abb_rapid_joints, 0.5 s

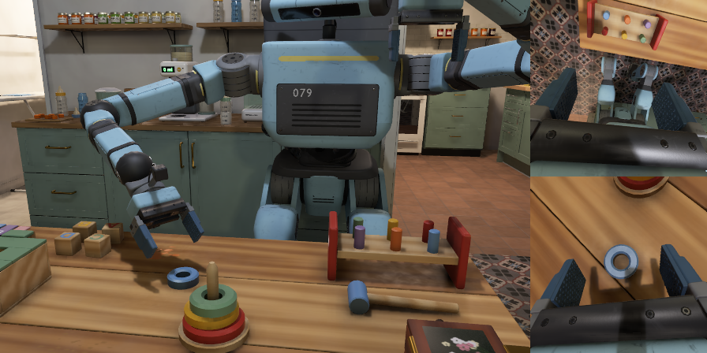R joints 63 56 -77 96 -90 35 -22, 669 -278 81, 45 59 -66, 80 -60 0, 94. L joints 97 30 -68 91 -83 115 -117, 598 166 421, 0 0 -100, 0 -100 0, 94. Torso joints 204. Camera 1405 1 410, -96 -14 -26, -14 99 0
T_ROB_R: MoveAbsJ [62.7,55.7,-77.1,96.4,-89.8,35.3,-22.3], vmax, fine, tool0;
T_ROB_R: g_MoveTo 93.7;
T_ROB_L: MoveAbsJ [96.7,30.1,-67.9,90.7,-83.2,115.2,-116.7], vmax, fine, tool0;
T_ROB_L: g_MoveTo 94.0;
Set_torso [204.3];

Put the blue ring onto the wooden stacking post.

T_ROB_R: MoveAbsJ [61.4,55.6,-77.3,96.0,-89.7,34.4,-23.2], vmax, fine, tool0;
